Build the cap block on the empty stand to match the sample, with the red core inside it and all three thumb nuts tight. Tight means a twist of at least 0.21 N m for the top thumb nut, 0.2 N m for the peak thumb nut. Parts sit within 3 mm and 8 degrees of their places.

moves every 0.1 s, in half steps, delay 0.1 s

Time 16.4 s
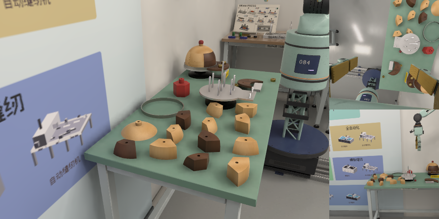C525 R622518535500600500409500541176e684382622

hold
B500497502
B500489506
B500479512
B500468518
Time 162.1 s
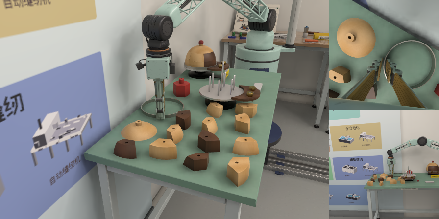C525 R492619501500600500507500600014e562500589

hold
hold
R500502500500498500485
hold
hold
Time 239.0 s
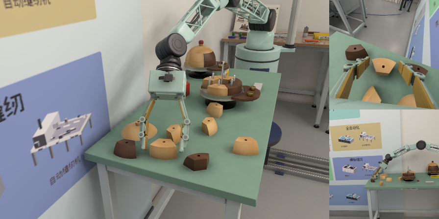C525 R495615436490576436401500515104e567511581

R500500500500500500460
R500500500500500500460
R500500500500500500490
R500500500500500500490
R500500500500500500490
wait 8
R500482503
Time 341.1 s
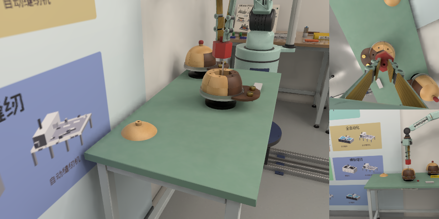C525 R559549536498600501441498581025e613422631

R503504500
R499500502
hold
hold
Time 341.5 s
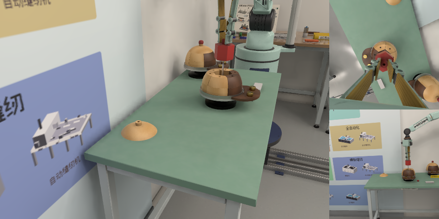C525 R560551535500600500441500581025e613422631

hold
R501504498
R501508498501502498500
R500512500
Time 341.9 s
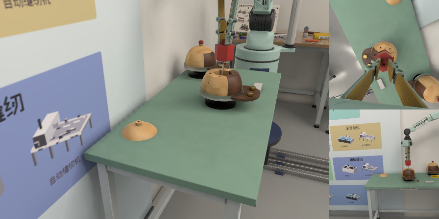C525 R560552535500600500442500581025e613422631

R500512500
R500510500
R500512500
R500526500
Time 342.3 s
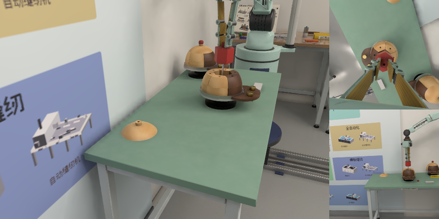C525 R560555535500600501442499582025e612423629

R500538500
R500542500
R500542500
R500544500
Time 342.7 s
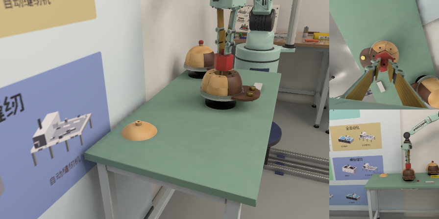C525 R560563535500600501442499582025e610425627

R500544500
R502542501
R500542500
R500542500
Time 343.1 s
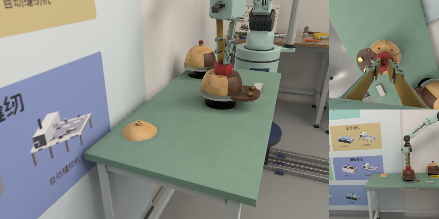C525 R560573535500600501442499582025e609428623

R502544501
R503544500
R501540498
R501530498
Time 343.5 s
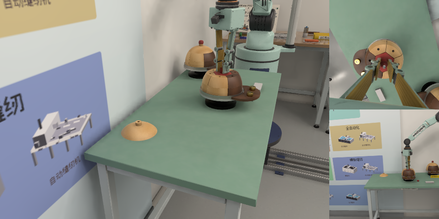C525 R560583535500600501442500582025e607431620

R502520501
R502512501
R501506498
hold
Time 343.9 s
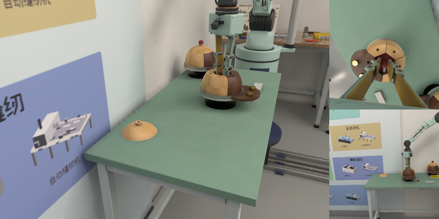C525 R560588535500600501442500582025e605433618

hold
R500498500
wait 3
R500500500500500500510
R500500500500500500507
hold
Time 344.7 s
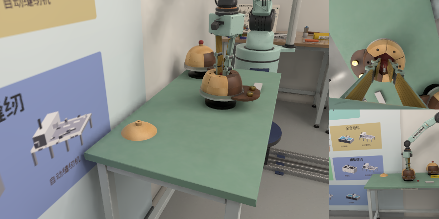C525 R560588535500600501442500582026e605433618

hold
R500494500
R501478498
R492460493499500502511
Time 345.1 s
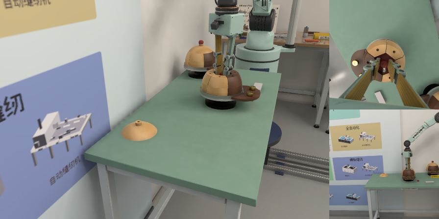C525 R560587535500600501442499582032e605433618

R473450482497500503500
R450458467496500505500
R427484450495500506500
R412510439495500509500
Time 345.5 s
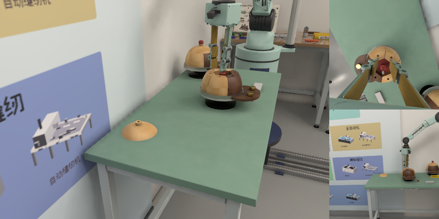C525 R552577530497600498442500582042e605431620

R405524435492500512500
R406526437491502513500
R406530437490502515500
R406534434490500515500
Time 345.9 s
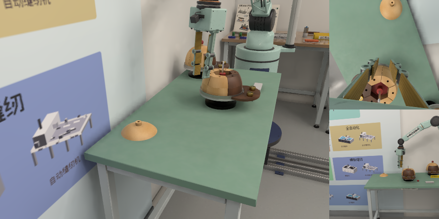C525 R532581516491599495443499582042e596442611

R405530435488500514500
R406530437488502514500
R406530437488502516500
R405532435488500516500
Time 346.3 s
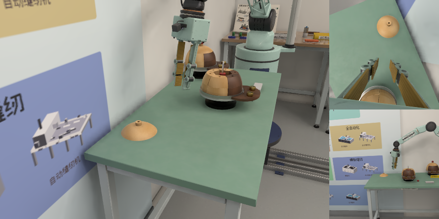C525 R512588502484598490444499583042e586457602

R405530435488500516500
R404532437487500515500
R406532434487500515500
R406532437488502516500
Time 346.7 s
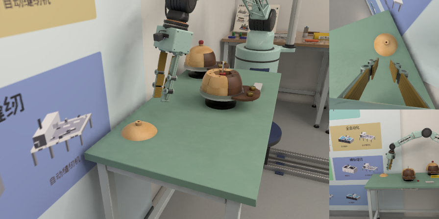C525 R491594488477596485444500583042e576474594

R412534439490502515500
R424532450488500514500
R447532467491500511500
R470520482492500509500
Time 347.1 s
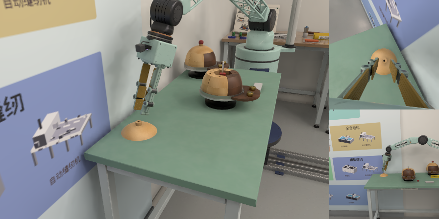C525 R475601477471594481444500583042e568495587

R488512489
hold
hold
hold
